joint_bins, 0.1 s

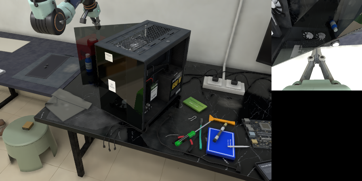R joints -93 3 104 -2 -83 4, -20 455 363, 1 42 -91, -100 2 0, 0. Torso joints 607. Base. Camera 569 -618 789, -26 77 -58, 94 33 1

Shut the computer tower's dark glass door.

131 123 134 129 127 127 0 128 128 128 128
